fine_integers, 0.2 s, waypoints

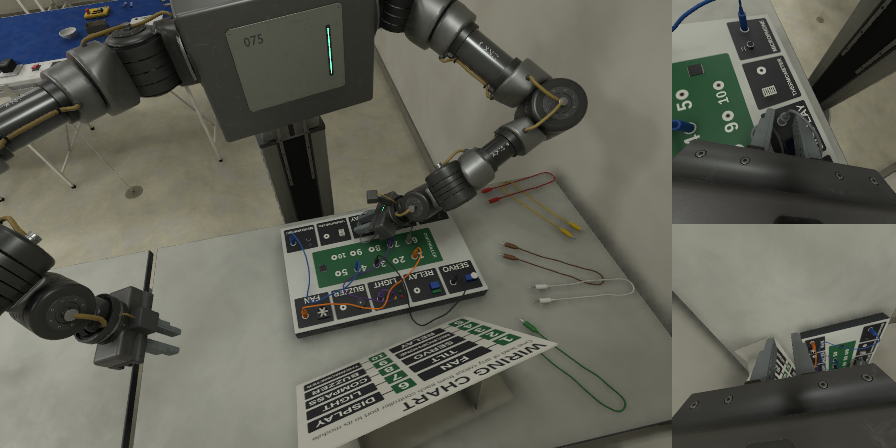R 489 -373 231, 6 29 -96, -98 20 0, 22. L 291 76 67, -45 -52 -73, -75 66 0, 27. Base. Camera 774 -129 831, -55 15 -82, 36 93 -6
48933,-37284,23141,-18322,22508,2756,2192,29096,7564,6736,10022,-22047,3938,2664,0,0,0

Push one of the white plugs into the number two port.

48933,-37271,23135,-18322,22509,2755,2192,29997,8579,8370,10187,-22402,3762,2666,8,0,2
